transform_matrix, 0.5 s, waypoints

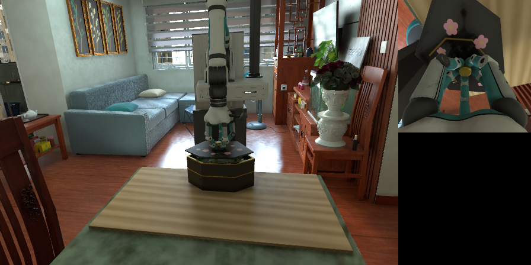R 437 -20 164, 1 0 -100, 7 -100 0, 16, tips 0 -15 145, 14 -5 146, 10 14 146, -10 13 146, -14 -4 146. Base. Camera 1360 -49 514, -95 -5 -31, -3 100 -5
matrix: 0.997 0.071 0.006 0.437 0.071 -0.998 -0.001 -0.020 0.005 0.002 -1.000 0.164; gripper: 0.016; thumb: 0.000 -0.015 0.145; index: 0.014 -0.005 0.146; middle: 0.010 0.014 0.146; ring: -0.010 0.013 0.146; little: -0.014 -0.004 0.146
base: 0.000 0.000 0.000

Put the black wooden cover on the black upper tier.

matrix: 0.998 0.061 0.001 0.430 0.061 -0.998 0.004 -0.014 0.001 -0.004 -1.000 0.165; gripper: 0.002; thumb: 0.000 -0.008 0.140; index: 0.001 0.000 0.138; middle: 0.002 0.003 0.139; ring: -0.001 0.003 0.139; little: 0.000 0.000 0.138
